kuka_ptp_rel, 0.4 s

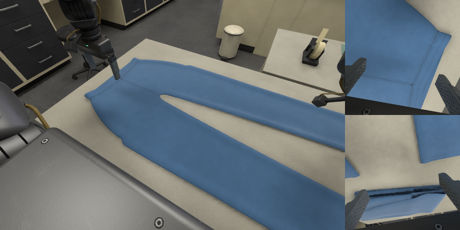R joints 123 7 -140 94 -77 22 -112, 554 -300 111, 0 -53 -85, 100 2 -1, 110. L joints -23 125 18 115 -68 25 132, 410 493 140, 0 0 -100, 0 100 0, 110. Torso joints 605. Base. Head 30 52. Camera 116 38 494, 53 31 -79, 50 -87 0

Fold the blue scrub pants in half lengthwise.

R: PTP_REL {A1 -0.38, A2 -0.09, A3 -0.45, A4 -0.67, A5 -0.25, A6 -0.13, A7 0.26}
L: PTP_REL {A1 -0.06, A2 0.04, A3 0.02, A4 -0.04, A5 0.02, A6 0.01, A7 0.00}
